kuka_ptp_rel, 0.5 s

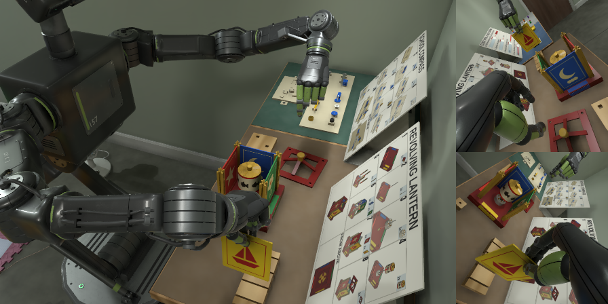R joints 102 41 -87 51 128 -82 -82, 610 -259 987, 26 7 -96, 0 100 7, 0, tips 15 40 124, 23 53 126, 7 54 125, -10 43 56, -22 42 51. L joints 86 27 -47 42 103 -98 -66, 602 190 981, 1 -21 -98, -7 98 -21, 22, tips 15 -21 124, 15 -73 125, 7 -43 74, -10 -40 66, -22 -39 59. Torso joints 293. Base. Camera 747 -643 1540, -30 70 -65, 92 38 -2

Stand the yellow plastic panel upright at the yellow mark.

R: PTP_REL {A1 3.42, A2 0.17, A3 1.34, A4 6.34, A5 -0.89, A6 0.35, A7 7.81}
L: PTP_REL {A1 0.04, A2 -0.03, A3 -0.01, A4 -0.08, A5 -0.01, A6 -0.02, A7 -0.03}
L: GRIP(22.2)
